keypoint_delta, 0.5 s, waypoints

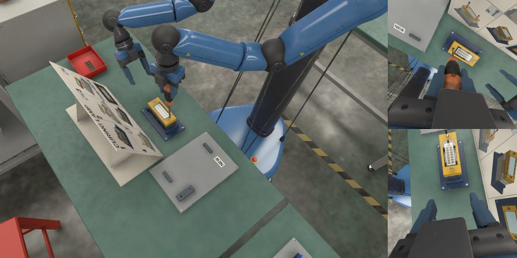R -165 872 705, 37 82 -44, -76 0 -65, 68. L -44 745 548, 1 100 0, -86 1 51, 31. Base. Camera 1824, 5 88 48, 100 -5 0

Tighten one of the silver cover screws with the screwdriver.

R500500500500500500500500500 L498500500525499468476500535 B500500500
